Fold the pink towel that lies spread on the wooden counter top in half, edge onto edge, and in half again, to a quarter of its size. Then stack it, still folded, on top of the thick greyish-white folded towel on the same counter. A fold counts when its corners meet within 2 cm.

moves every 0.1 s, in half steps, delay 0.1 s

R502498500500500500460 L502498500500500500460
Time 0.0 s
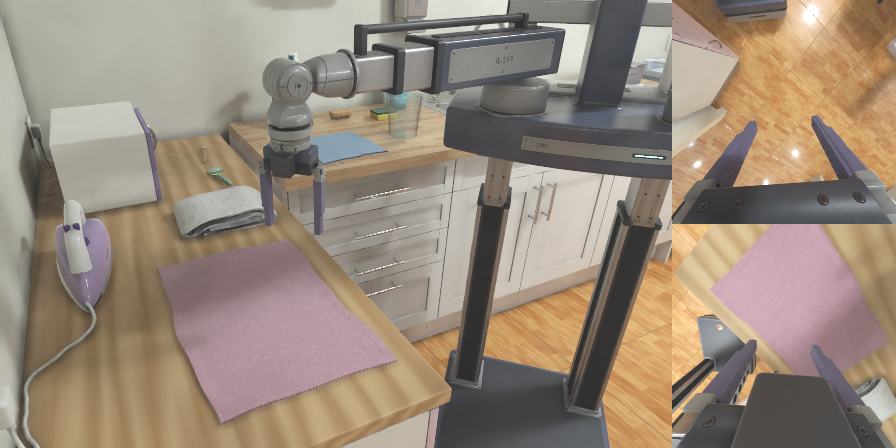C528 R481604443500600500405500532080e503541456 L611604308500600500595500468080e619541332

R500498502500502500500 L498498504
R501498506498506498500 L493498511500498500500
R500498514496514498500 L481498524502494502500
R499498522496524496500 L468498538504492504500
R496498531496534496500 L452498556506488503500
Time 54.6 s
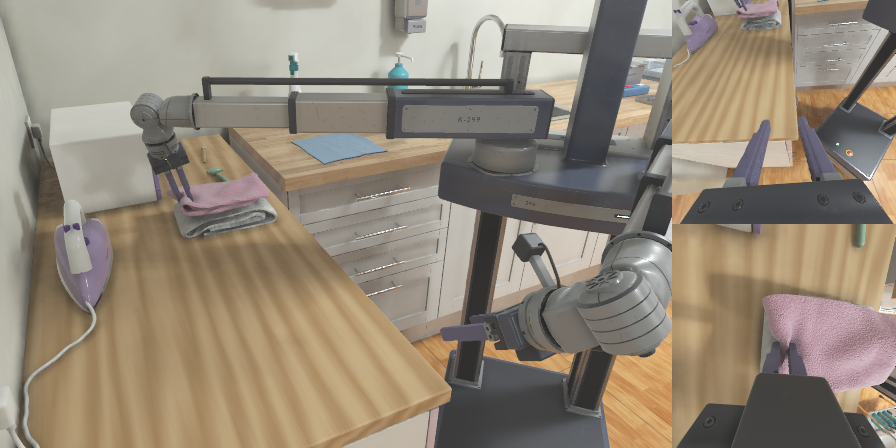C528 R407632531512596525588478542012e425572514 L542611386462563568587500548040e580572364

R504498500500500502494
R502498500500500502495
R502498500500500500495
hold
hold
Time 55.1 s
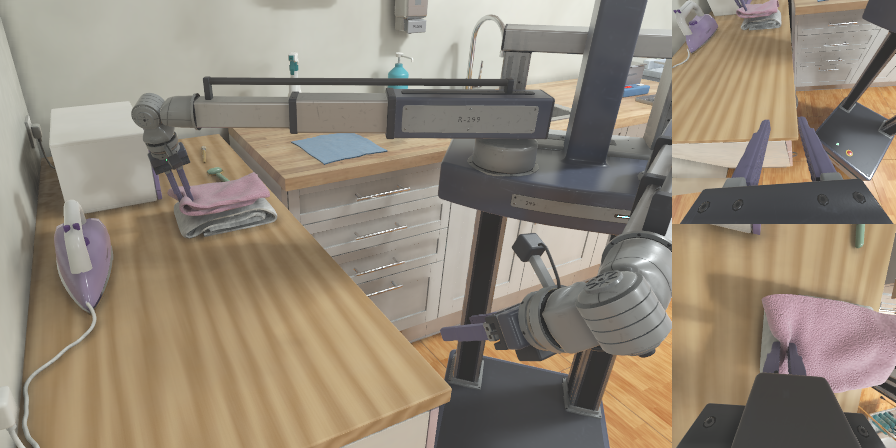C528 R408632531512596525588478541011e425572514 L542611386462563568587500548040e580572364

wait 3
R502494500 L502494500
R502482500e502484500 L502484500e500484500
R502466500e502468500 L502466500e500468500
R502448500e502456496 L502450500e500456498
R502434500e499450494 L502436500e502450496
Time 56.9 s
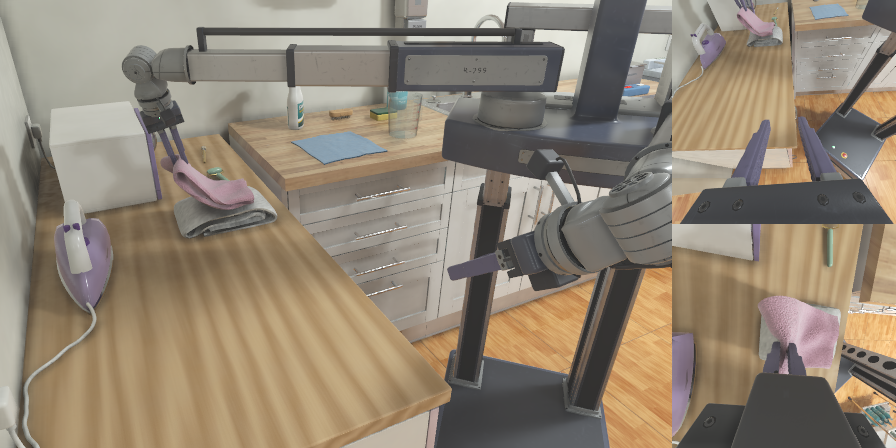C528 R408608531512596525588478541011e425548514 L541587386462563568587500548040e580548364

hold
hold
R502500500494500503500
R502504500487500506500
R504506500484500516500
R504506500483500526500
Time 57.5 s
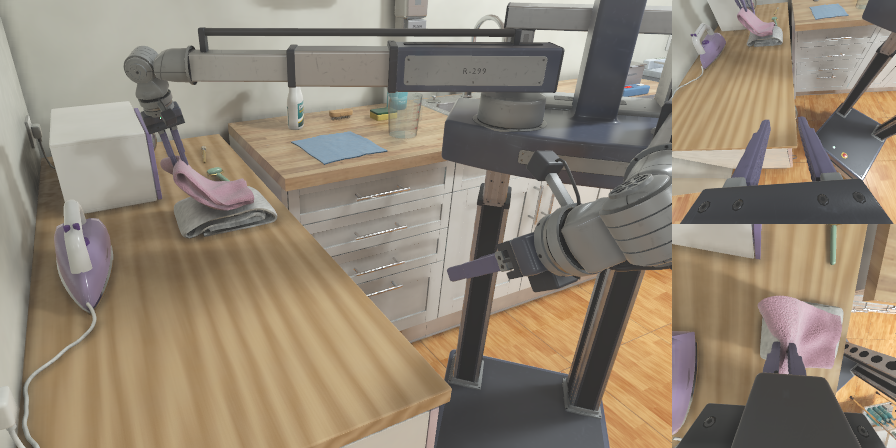C528 R407609531510597520589482543011e428548518 L541587386462563568587500548040e580548364

R506502501482500534500
R506496501482500536500
R506490501482502538500
R506484501482502538500
R508478503482500538500
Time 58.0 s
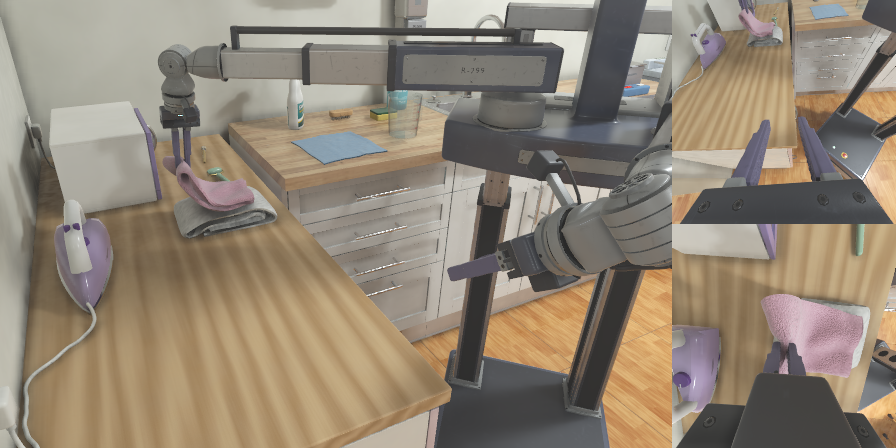C528 R409610531480598505589516542010e447548525 L541587386462563568587500548040e580548364

R511474505482500538500
R513468505482500538500
R515462506482500538500
R523456509482500538500
R534452514482500536500
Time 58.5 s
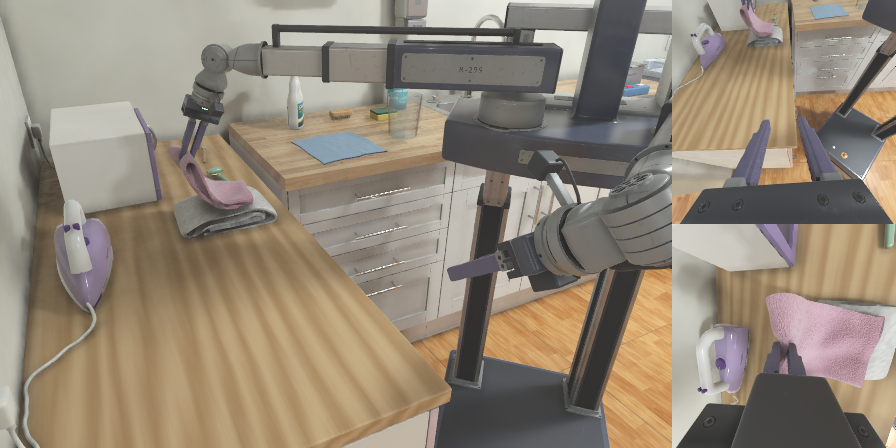C528 R411604532454588493581545538010e467548533 L541587386462563568587500548040e580548364

R547446521482500536500
R557442525482500536500
R568440530484500536500
R574442534486500532500
R581448537487500528500
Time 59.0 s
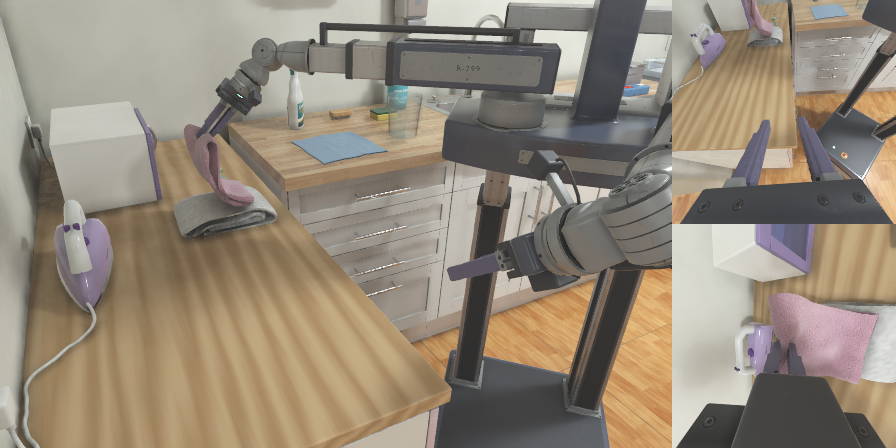C528 R424592538431570482564571530010e494548543 L541587386462563568587500548040e580548364

R585454540489500523500
R587466540492498517500
R585478538
R576488533498500504500
R566492528
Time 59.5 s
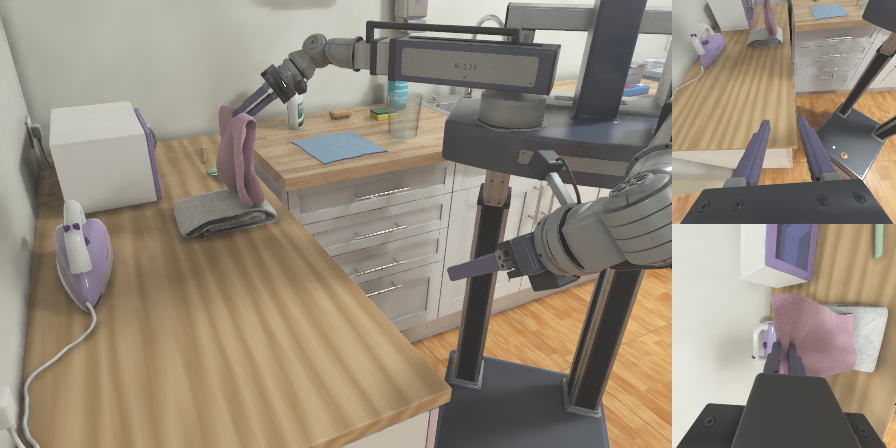C528 R445584548422558477552581525010e517548551 L541587386462563568587500548040e580548364

R553494524
R543496519
R530496513
R519496506
R510494503498500502500
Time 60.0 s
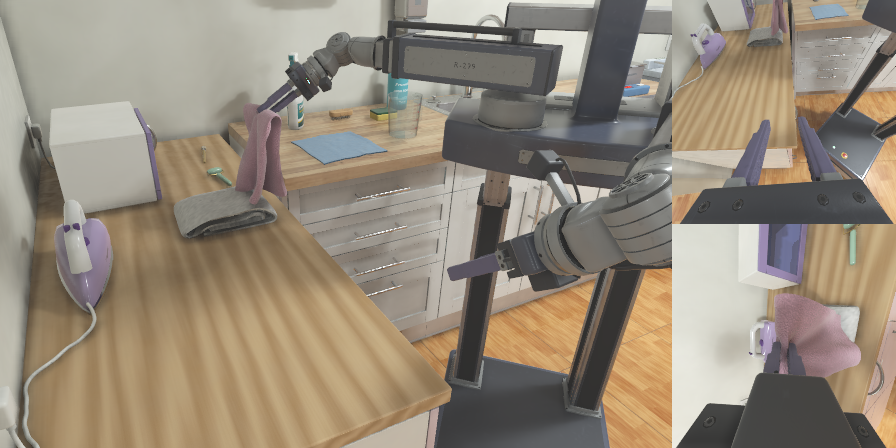C528 R454584553422558477552581525010e525548553 L541587386462563568587500548040e580548364

hold
hold
hold
hold
hold
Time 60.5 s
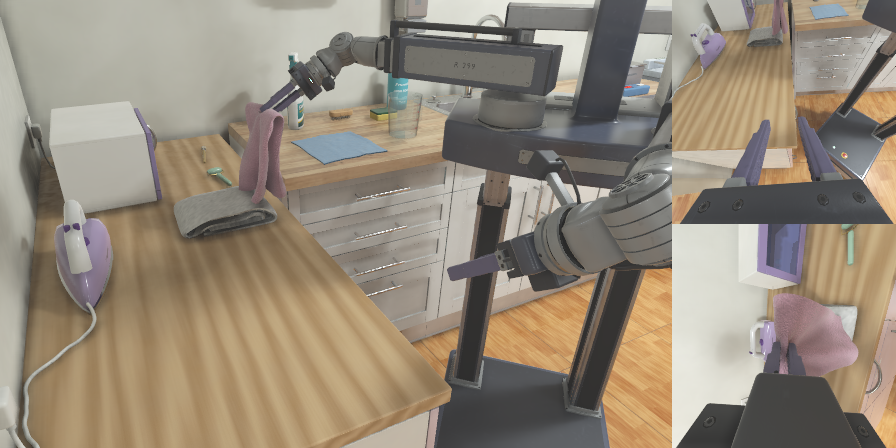C528 R455584553421557477552582525010e525548554 L541587386462563568587500548040e580548364

R502496496
hold
hold
hold
hold
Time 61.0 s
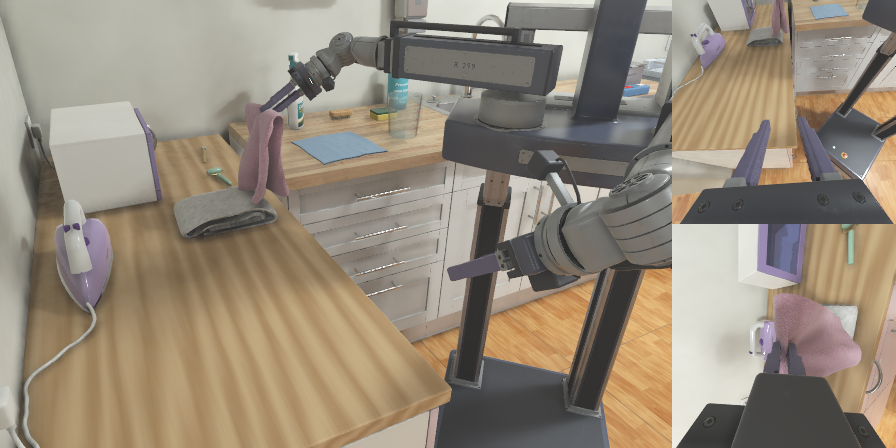C528 R455584553421557477552582525010e525548553 L541587386462563568587500548040e580548364

hold
hold
hold
hold
hold
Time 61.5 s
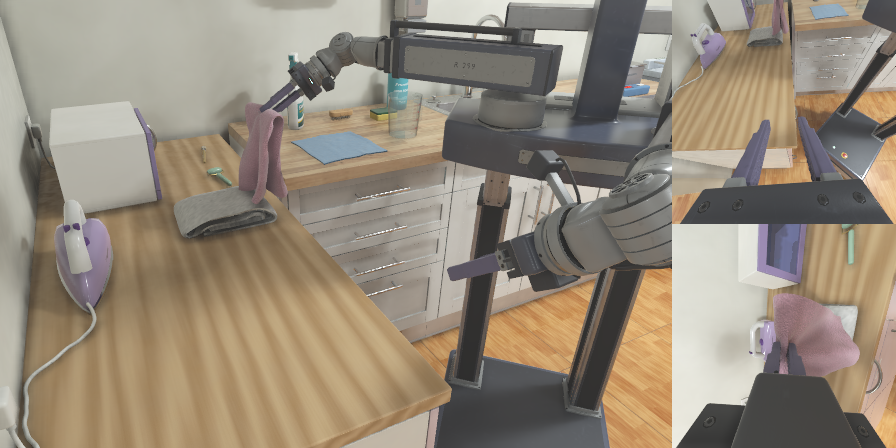C528 R455584553421557477552582525010e525548553 L541587386462563568587500548040e580548364

hold
R498488496497500506500
R491480495495500511500
R485468492492500515500
R481460490490500519500
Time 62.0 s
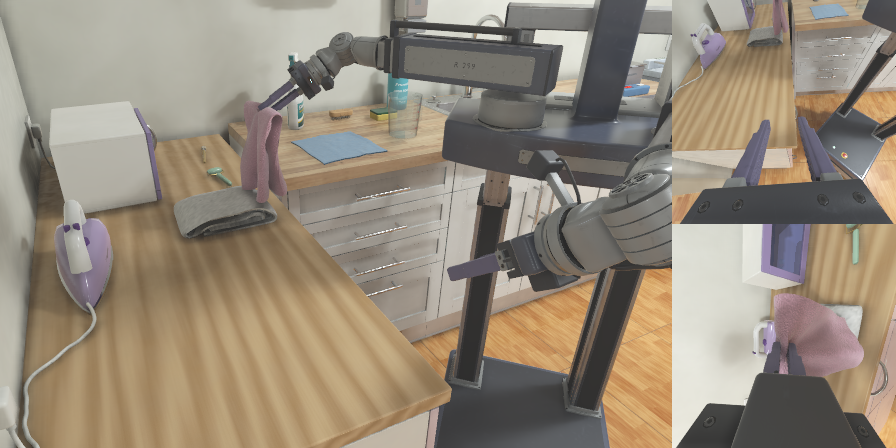C528 R453581552418552475547585522010e525548553 L541587386462563568587500548040e580548364

R485462492492500519500
R489470495494500515500
hold
R500490498
hold
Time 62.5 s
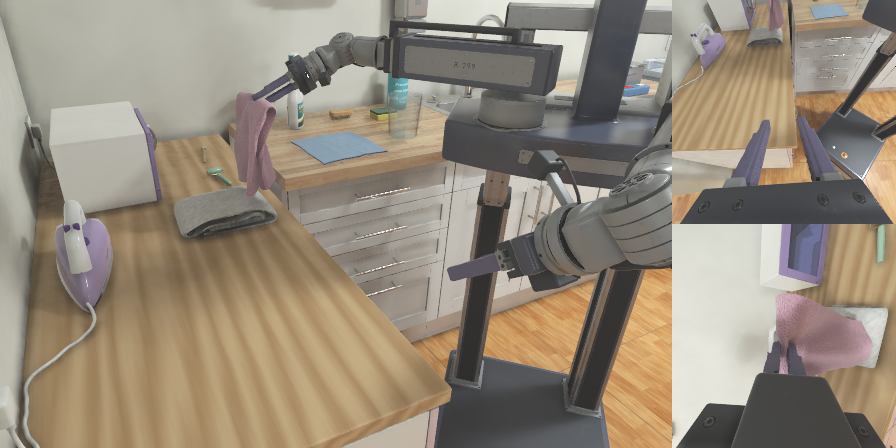C528 R450576551415545474541589519010e525548554 L541587386462563568587500548040e580548364

hold
hold
hold
hold
hold
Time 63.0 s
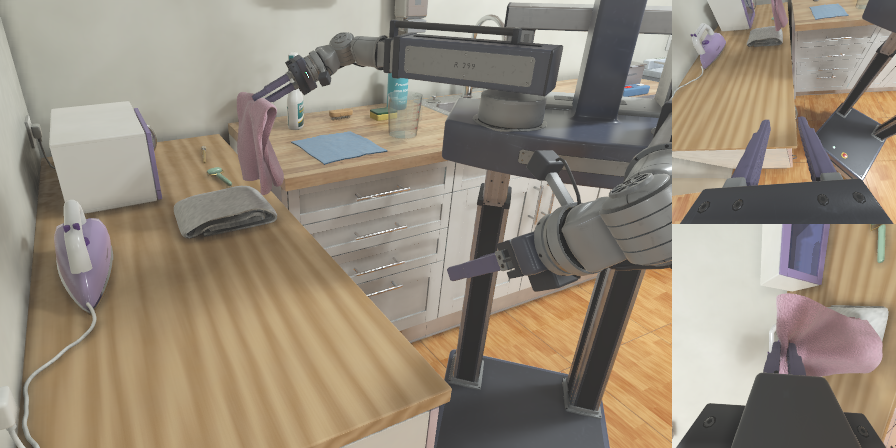C528 R451576551415545474541589519010e525548554 L541587386462563568587500548040e580548364

hold
hold
hold
hold
hold
